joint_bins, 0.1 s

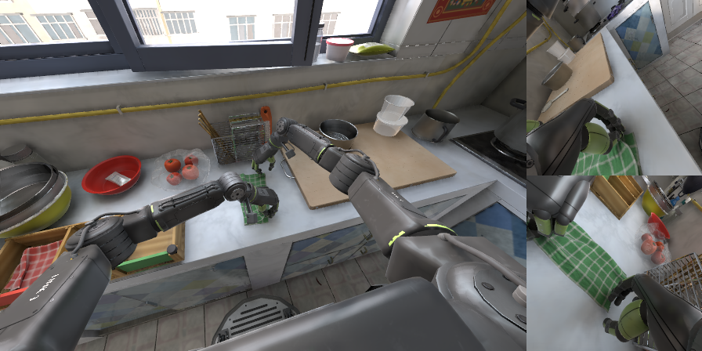R joints 66 20 -61 41 87 -72 -78, 619 -170 36, 10 -14 -99, 5 99 -13, 29, tips 14 25 124, 24 69 125, 7 69 125, -10 40 66, -21 39 59. L joints 60 11 -84 86 67 -51 -9, 417 -123 21, 0 0 -100, -15 99 0, 0, tips 18 -47 122, 27 -54 125, 9 -54 125, -11 -43 56, -22 -42 51. Torso joints 412. Base. Head -15 48. Camera 101 -22 599, 64 -17 -75, -26 -97 0

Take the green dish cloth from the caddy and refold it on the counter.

129 128 128 129 128 126 130 77 128 128 128 128 128 128 128 128 128 128 128 128 128 128 128 129 129 129 130 131 126 126 0 128 128 128 128 128 128 128 128 128 128 128 128 128 128 128 128 128 128 128 128 128
